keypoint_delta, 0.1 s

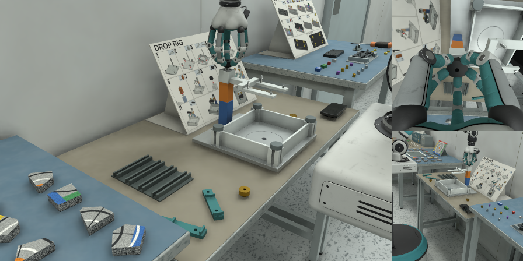R 93 239 1005, 0 100 0, 2 0 -100, 32, tips 0 -25 146, 22 -8 146, 13 19 146, -14 19 146, -23 -8 146. Base. Camera 471, 0 42 91, 100 0 0

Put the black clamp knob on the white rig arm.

R500501500501500484500500514t499517491i477509486m487479486r514478485l520508489 B500500500
